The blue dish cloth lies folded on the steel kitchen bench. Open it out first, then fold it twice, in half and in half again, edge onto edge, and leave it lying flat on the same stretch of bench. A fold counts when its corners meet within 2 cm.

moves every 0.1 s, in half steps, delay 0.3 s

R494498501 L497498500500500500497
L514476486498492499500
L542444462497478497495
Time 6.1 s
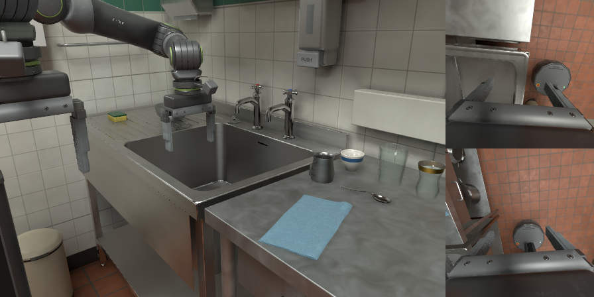C519 R441543351500600500420500440110e376514375 L478569461500600500420500440110e455506530

L560428445497470495500
L565428439497470495497
R497498500 L565434442497470497500
L564444444497468497497
L562458442498468496500
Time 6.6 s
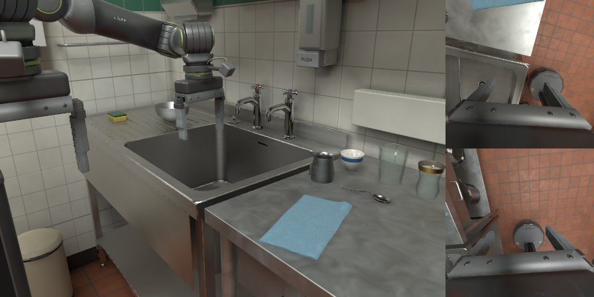C519 R441543351500600500420500440110e376514375 L488557452502600498431500428102e460506523

L562470442500470497497
L562482442501468498500
L562494442501468498500
L564498441500470500500
L564498444500470500495
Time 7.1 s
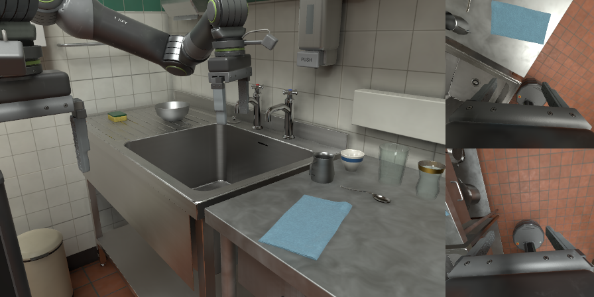C519 R441543351500600500420500440110e376514375 L507545436504600498455500411096e469516499

L564498444500468500500
L564500444500468500497
L560500448502472501500
L552498455502476501500
L546498460500478500500
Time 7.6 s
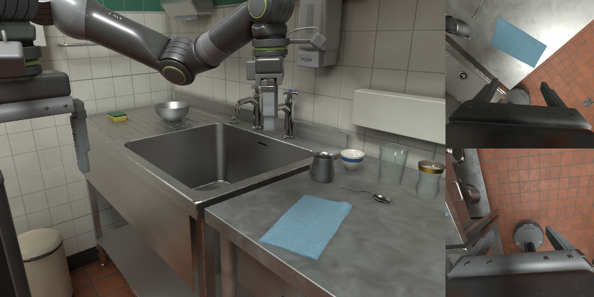C519 R441543351500600500420500440110e376514376 L525545419502600499484499401088e473517469

L526500477500486500500
L507500495501494498500
R495498503 L499500504
hold
hold
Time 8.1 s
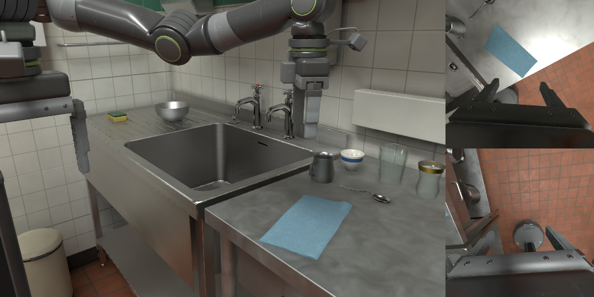C519 R441543350500600500420500440110e376515376 L537545408499600500503500400088e475502447

hold
hold
L492496504
L489494504
L489496504
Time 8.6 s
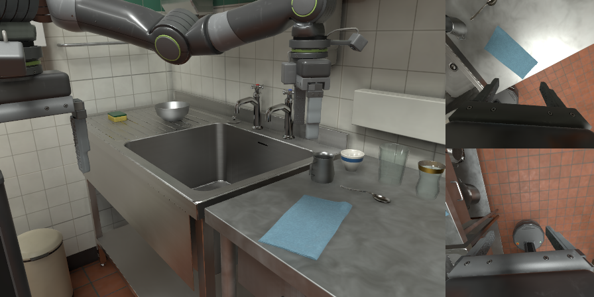C519 R441543351500600500420500440110e376515376 L537545409500600500503500400088e475502446

L490496502
hold
hold
L493498502
R496502502 L493500502
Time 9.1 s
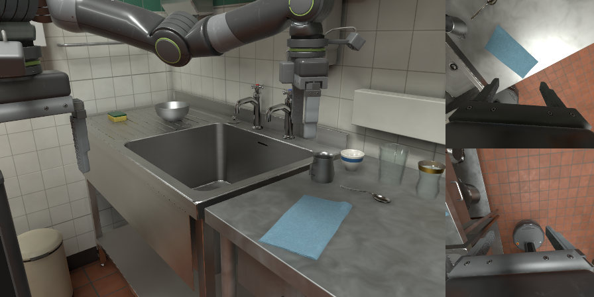C519 R441543351500600500420500440110e376515376 L537545409500600500503500400088e474503447

R496510502e502504494 L493510502e500504490
R494524501e502518494 L493522502e500516490
R494536501e502528494 L494534501e500528490
R494544501e501536496 L494544501e500534490
R496550502e500540497 L494550501e498538490
R496548502e501538496 L495546503e499536492
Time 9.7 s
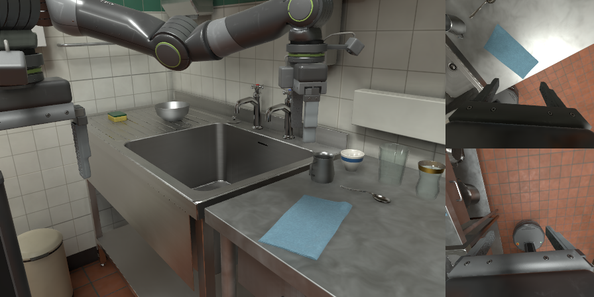C519 R441546351500600500420500440110e376517376 L536548409500600500503500400088e474507447

R496542502e502534494 L495540503e500534490
R496542502e502534494 L493540502e500534490
R494540501e502534494 L493540502e500534490
R494540501e502534494 L494538501e500532490
R494540501e502534494 L494538501e500532490
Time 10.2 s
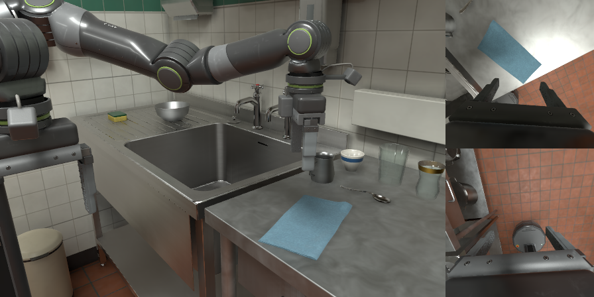C519 R441560351500600500420500440110e376530376 L537561409500600500503500400088e474519447

R496538502e502534494 L494536501e500532490
R496538502e502534494 L495538503e499534492
R496540502e502534494 L495538503e501534493
R496540502e502534494 L495538503e499534492
R494532501e503532493 L494530501e500530490
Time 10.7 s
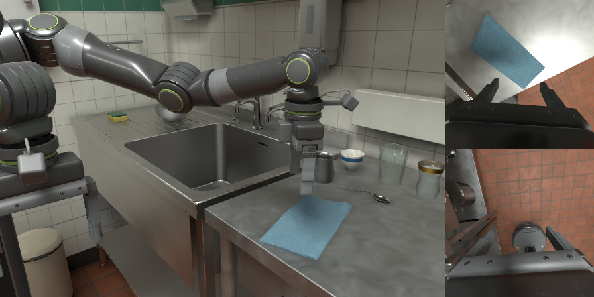C519 R441571351500600500420500440110e376541376 L536573409500600500503500400088e474530447

R494518501e503520493 L494518501e500518490
hold
hold
hold
hold
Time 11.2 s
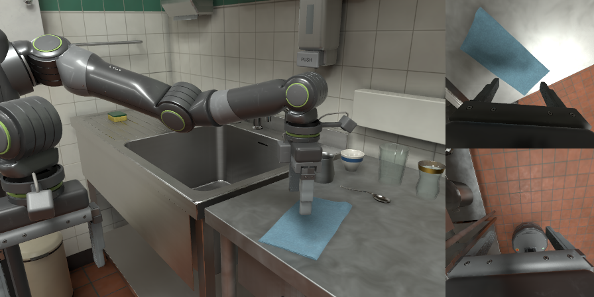C519 R441581351499600500420500440110e376552376 L537583409500600500503500400088e474541447

hold
L500528513
L504554527
L503560528
L502550520498502499500
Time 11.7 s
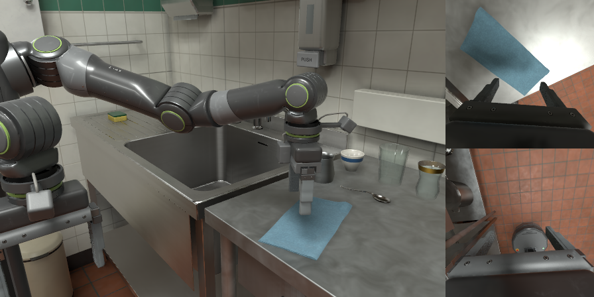C519 R441581351500600500420500440110e376552376 L536583409500600500503500400088e474541447

L498542509
L495534503500500500500
L493516499
hold
R496500502
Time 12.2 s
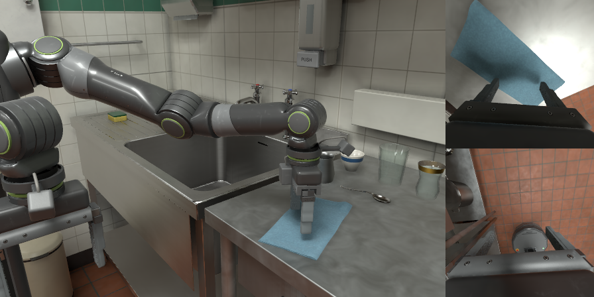C519 R441581351500600500420500440110e376552376 L539597414500600500502500400088e474545450

hold
hold
hold
L495496503
hold
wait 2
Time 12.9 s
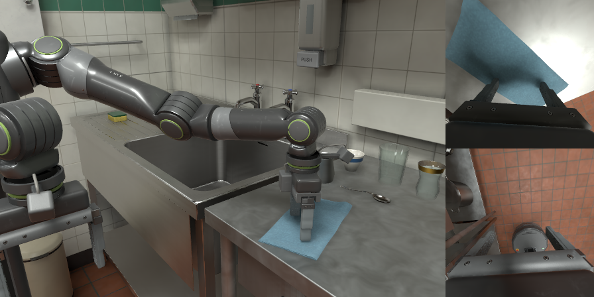C519 R441581351500600500420500440110e376552376 L539600414500600500502500400088e473546449

L493498502
L493500502
L493502502
L493502502
L493502502
L493502502
L493504502
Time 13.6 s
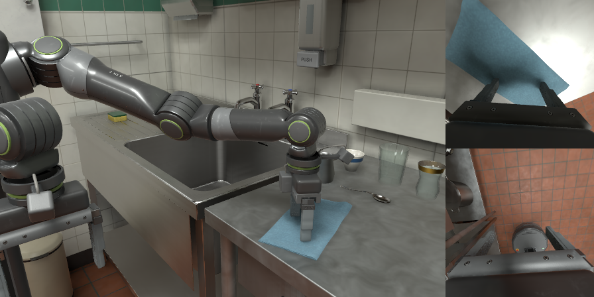C519 R441581351500600500420500440110e376552376 L539600414500600500503500400088e473546449

L493508502
L493498502
hold
hold
hold
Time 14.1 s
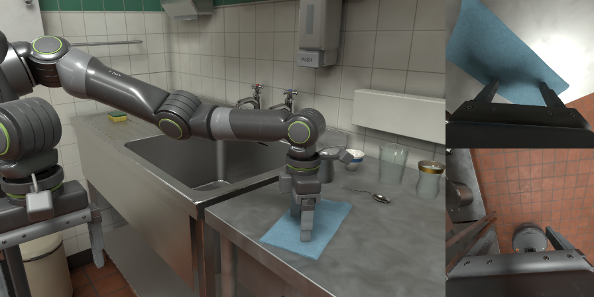C519 R440581351500600500420500440110e376552376 L539600414500600500503500400088e473545448

hold
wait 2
L493500502500504500500
L489502507500520500500
L484500513500536500500
L481500523500550500500
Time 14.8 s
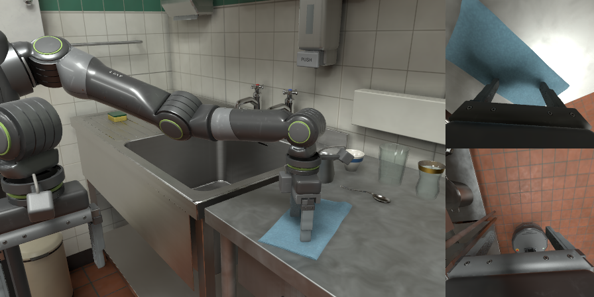C519 R441581351500600500420500440110e376552376 L539600414500600500502500400088e473546449

L480500528498556499500
L483502527500550500500
L487502523500542500500
L492500522500536500500
L494502523500534500500
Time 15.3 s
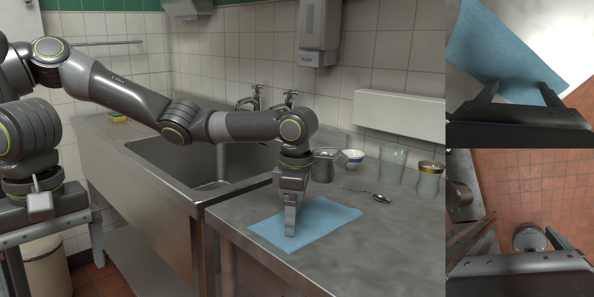C519 R441581351500600500420500440110e376552376 L536600418500600500464500407088e472551456

L496502527500536500500
L496502530500538500500
L500502531500538500500
L505502532500538500500
L505502535502540501500
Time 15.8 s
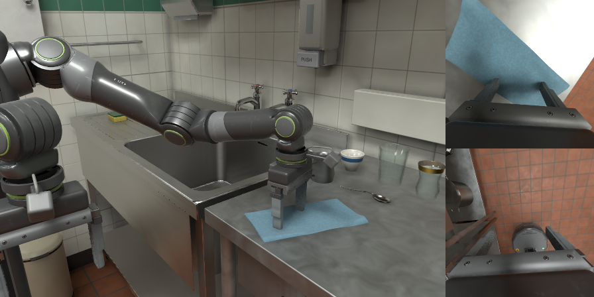C519 R441581351500600500420500440110e376552376 L535600424501600500434500425088e472554463

L505502535502540501500
L508502535500538500500
L511502534500538500500
L510502532500536500500
L510502529500534500500
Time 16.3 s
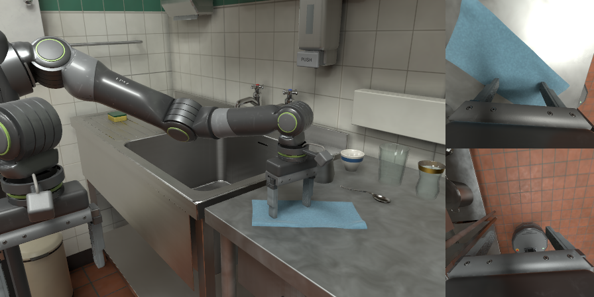C519 R441581351500600500420500440110e376552376 L537600433500600500412500453088e473554469

L512502530500536500500
L512502533500538500500
L517502537500546500500
L521502538500554500500
L519502531500554500500
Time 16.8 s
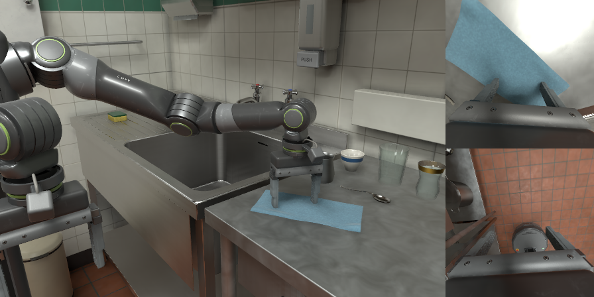C519 R441581351500600500420500440110e376552375 L541600440500600500402500482088e474551472

L514502521500546500500
L506502512500528500500
hold
hold
hold
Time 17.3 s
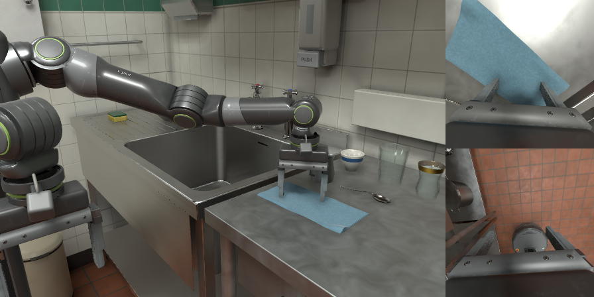C519 R441581351500600500420500440110e376552375 L547600448500600499404500529088e476546471

L493490502
L494480501500496500490
L508472499488476498487
L520466498476452498468
L530468498465432495500
L537476499464420491460
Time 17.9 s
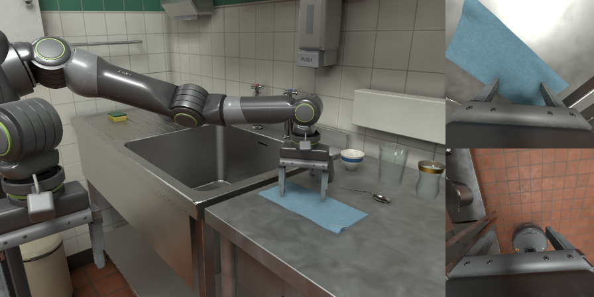C519 R441581351499600500420500440110e376552375 L547599448500600499404500530088e477545472

L534484499468426492464
L527488499472440493469
L521492499478450492500
L518492500482458493500
L508494499490476497500
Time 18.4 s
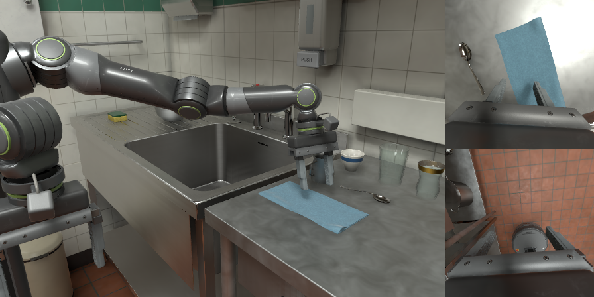C519 R441581351500600500420500440110e376552375 L557593448513596475405505469051e477541479

L499496502496492499500
L494498501
hold
hold
hold
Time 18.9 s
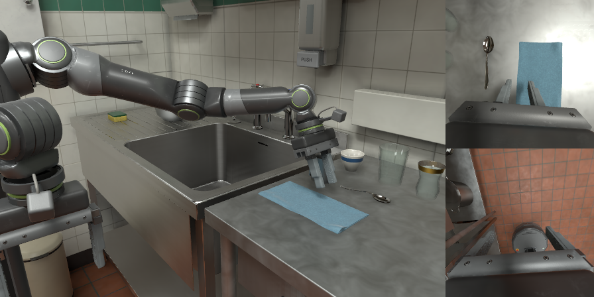C519 R441581351500600500420500440110e376552375 L562592447525591468419502442034e476544484

L492516504500496500500
L491534508500494500500
L491532508
L495518503
L496510502
L494506501501500498491
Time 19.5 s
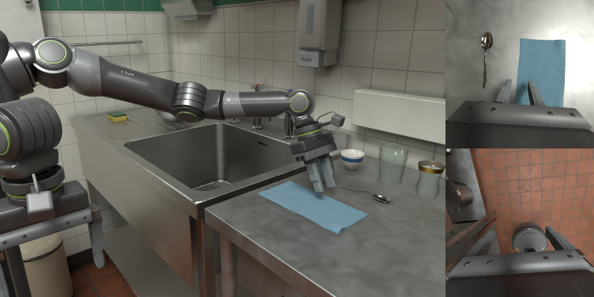C519 R441581351500600500420500440110e376552375 L561596448526591468420502440034e475546485

L493502499
L490502500500500500483
L488502498
L487502497500500500480
L488502496
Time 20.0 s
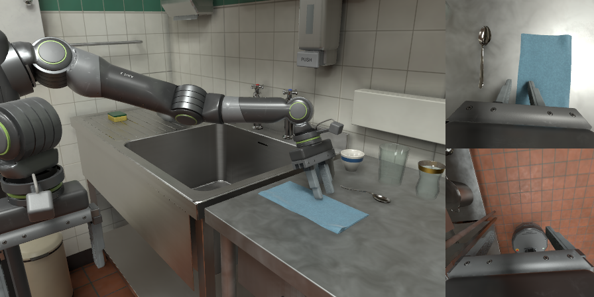C519 R441581351500600500420500440110e376552375 L561599448527591469420502440034e475547484

L488500496500500500495
L487500494
L485502496
L487500497
L491500498
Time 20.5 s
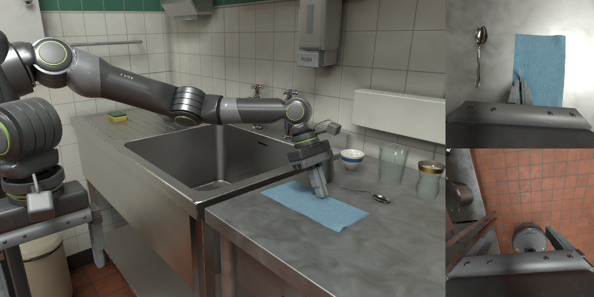C519 R441581351500600500420500440110e376552375 L559599447527591468420502440002e474549486

hold
hold
hold
L491490498
L487476494
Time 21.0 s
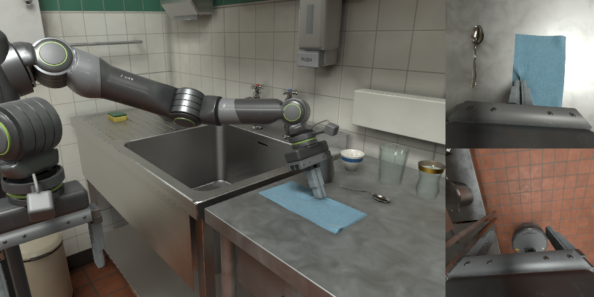C519 R441581351500600500420500440110e376552375 L558599446526591468420502440002e473550488

L479454491
L470438483
L465444479
L464456478
L463468475499500502500
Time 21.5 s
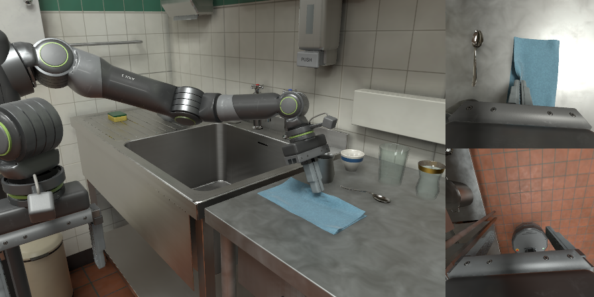C519 R441581351499600500420500440110e376552375 L555593444526591468420502440002e473549490

L463472475
L462476474
L457480473
L456486472
L456490469
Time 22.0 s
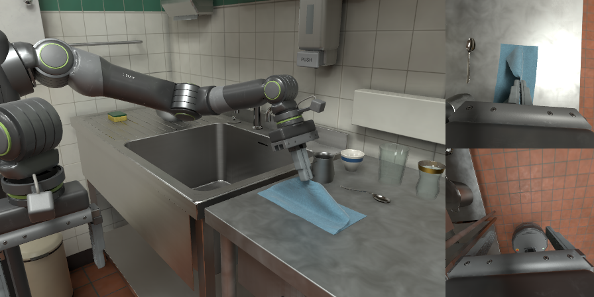C519 R441581351500600500420500440110e376552375 L546583437526591468420502439002e472547496

L452500467499502502500
L451508465
L452514467
L452520467499500502500
L454528471
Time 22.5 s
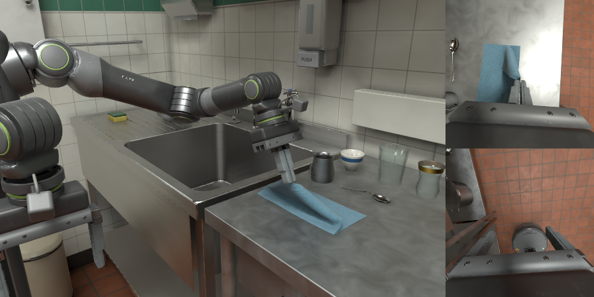C519 R441581351500600500420500440110e376552375 L534582429526591468420501440002e471550498

L457534473
L463536475
L468534479
L473530483
L479524485
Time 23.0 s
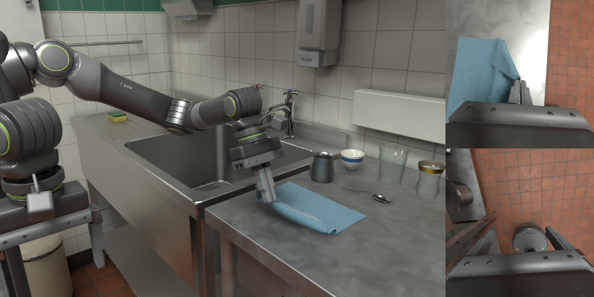C519 R441581351500600500420500440110e376552375 L524588421525591467420500440002e467558495

L483518489
L488512496500500500522
L493506499
hold
hold
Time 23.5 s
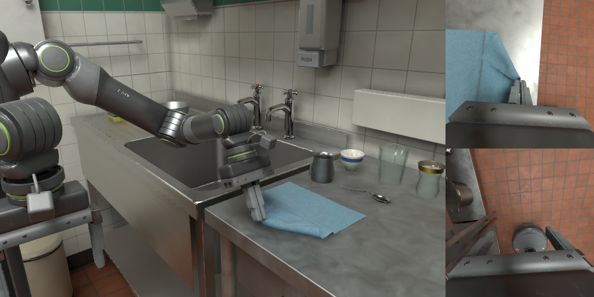C519 R441581351500600500420500440110e376552375 L517597416525591467420500440002e463566492

L497496500
hold
hold
hold
L497496500
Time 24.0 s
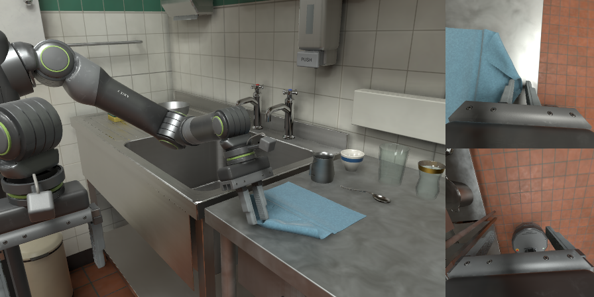C519 R441581351500600500420500440110e376552375 L517598416525591467420500440024e463567492

L497488500
L497478500
L499480502502496501500
L500486503503488503497
L503490505505476507500
L507492508507466508500
L511494512510454510497
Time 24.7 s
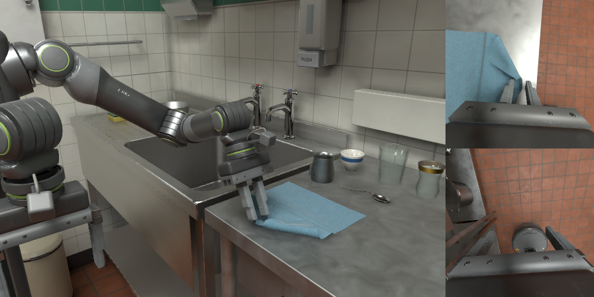C519 R441581351500600500420500440110e376552375 L517595416525591468421500439024e464565492

L514494514510444516492
L516494515509434520500
L518496519510424523496
L519496521504416527500
L519496521501414527500
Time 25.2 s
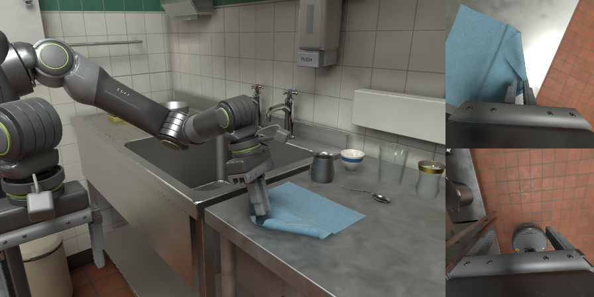C519 R441581351500600500420500440110e376552375 L521593418524596484448499415013e466565483

L511496514499444517500
hold
L497496503500498500500
hold
hold
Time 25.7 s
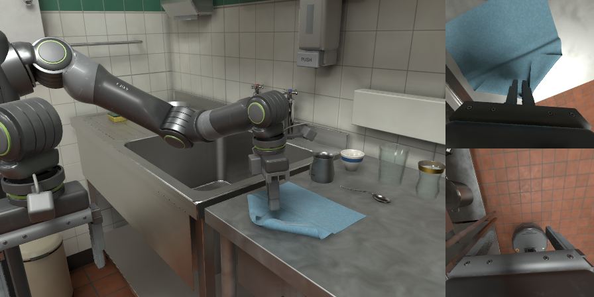C519 R441581351500600500420500440110e376552376 L526593423507600499515498401008e470559472

hold
hold
L497498500
L498498499
L498498499
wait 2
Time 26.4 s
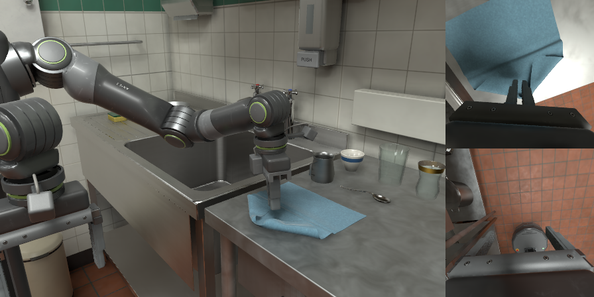C519 R441581351500600500420500440110e376552376 L526593423507600499516498401008e470559472

L490516500501502498500
L484532497
L487532497
L493522499
L494514501
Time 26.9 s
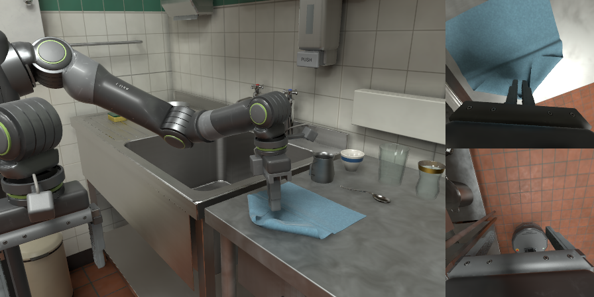C519 R441581351500600500420500440110e376552376 L526593423507600499515498401008e470560471

L496506502500500500516
L497502500
L498502496500500500533
L499502489
L500502484497500500540
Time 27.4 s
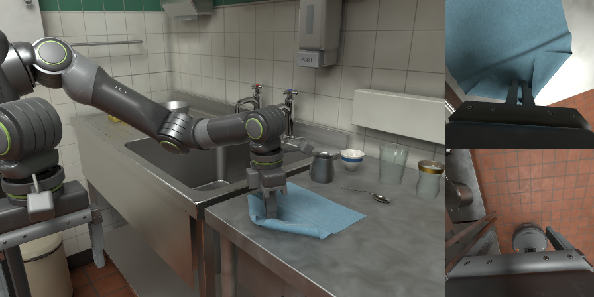C519 R441581351500600500420500440110e376552375 L525600422507600500515498401008e468563471

L498502483500500500536
L498502483500500500538
L500502482
L498502483500500500526
L498502483
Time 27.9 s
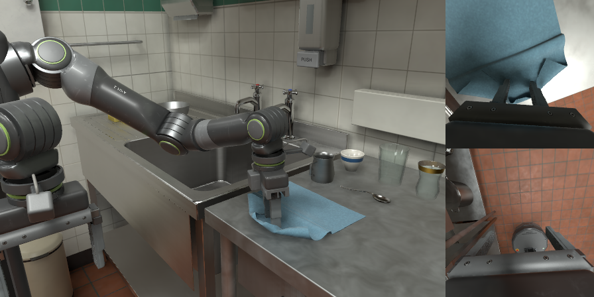C519 R441581351500600500420500440110e376552375 L525600419507600499515498401049e468563468

L500502482498500499519
L500502482
L498502483
L498502480
L500502482497500500504
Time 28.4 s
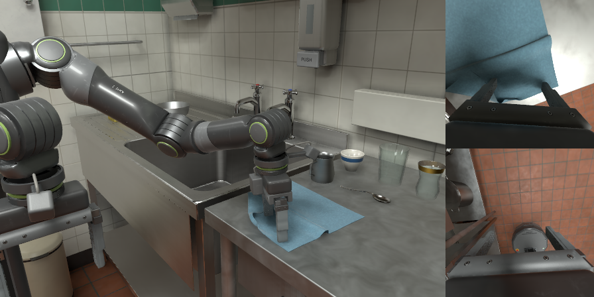C519 R441581351500600500420500440110e376552376 L526600414507600500514499401103e468562462

L499502489
L497500495
L496492499
L497482500498500499493
L496476505500492500500
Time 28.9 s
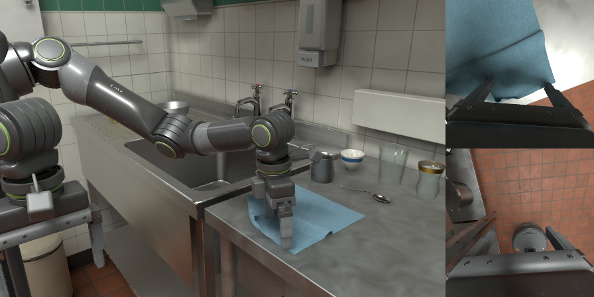C519 R441581351500600500420500440110e376552376 L526600410507600500515499401110e468561457

L495476509499482502472
L495480516500468503500
L491482524500454503460
L489484530499438504461
L488488537499424507460
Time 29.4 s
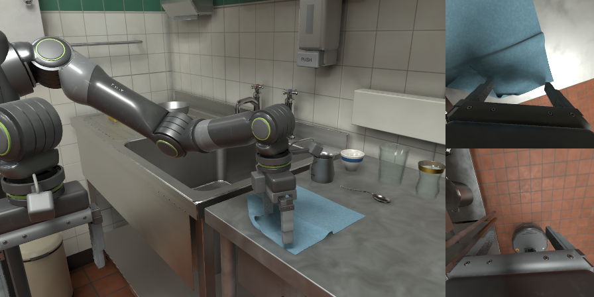C519 R441581351500600500420500440110e376552376 L526597410507600500521498402103e469559458

L487490541498412509460
L487492544497408507463
L490494528497440503500
L494496511
hold
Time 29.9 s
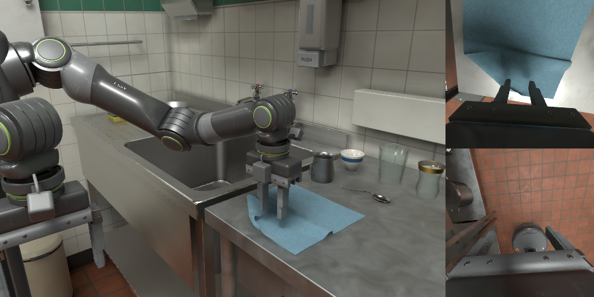C519 R441581351500600500420500440110e376552376 L525594418501600502568500427038e471558465

L497498500500500500500
L498500499
L500516497500502500500
L501530493500506500500
L498532493
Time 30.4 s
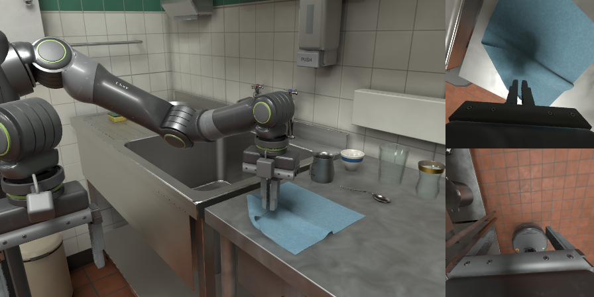C519 R441581351500600500420500440110e376552375 L523593422499600500589501455007e471558469

L497522497
L496514502
L496506502500500500517
L494502501
L493502502500500500533
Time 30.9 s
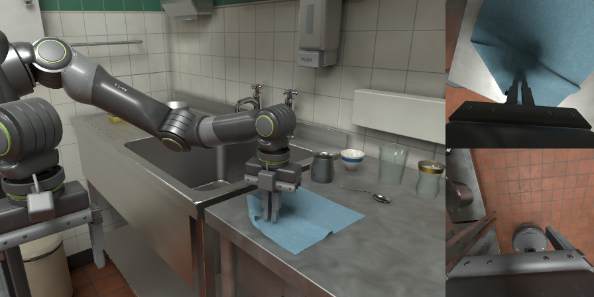C519 R441581351500600500420500440110e376552376 L524600421498600501588502453007e470560467

L487502507
L481502510500500500540
L478502511500500500539
L480502509500500500540
L481502510502500501526
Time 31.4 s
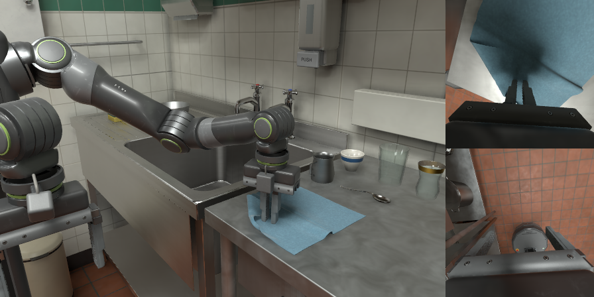C519 R441581351500600500420500440110e376552376 L523601422499600501588501453018e469561468

L481502510502498501528
L480502512
L478502511500500503519
L478502511
L478502511
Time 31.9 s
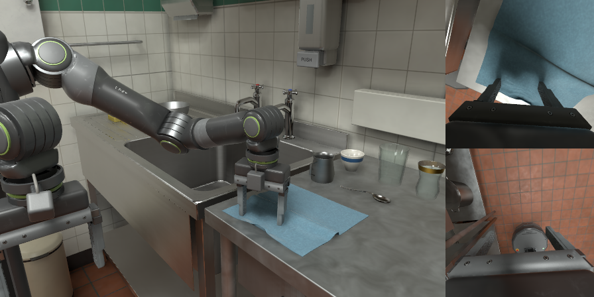C519 R441581351500600500420500440110e376552375 L519601424499600501588501453087e468563473

L478502511
L480502512502500501504
L485502509
L492500504
L495490503
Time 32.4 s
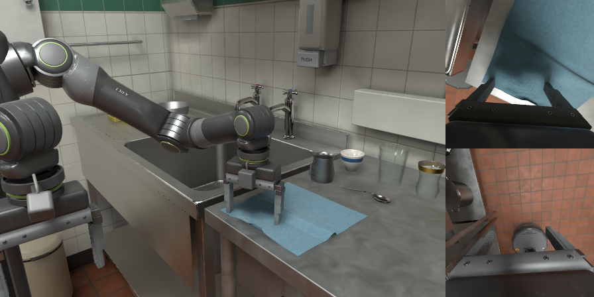C519 R441581351500600500420500440110e376552375 L515601426499600500588501453106e467565478

L499480504502504501490
L520468511504526498462
L540460517507550495460
L559462525510574490460
L572472532511590486460
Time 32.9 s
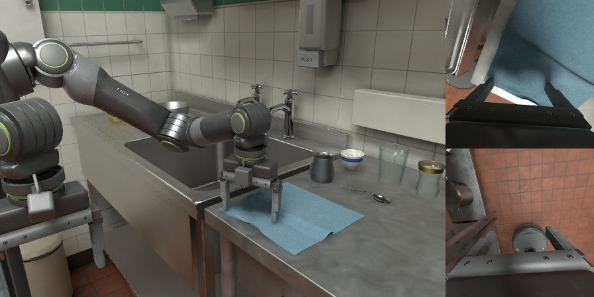C519 R441581351500600500420500440110e376552375 L513599427499600501588501452110e467564480

L570484531509590486460
L564492529504582485462
L558496527503578484500
L557496525503578484500
L557498525500576484500
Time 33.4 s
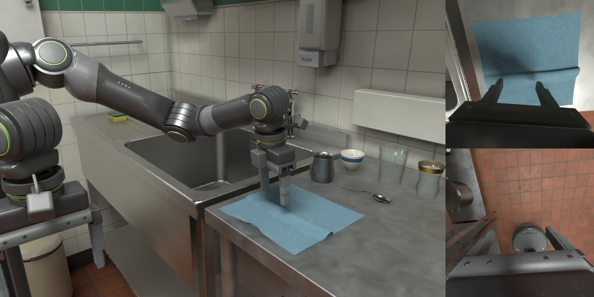C519 R441581351500600500420500440110e376552375 L530592434510599506538501407070e471557478

L555498524496576486500
L554498523494576488500
L552498524493574487500
L549498525492568488500
L545500521493564489500
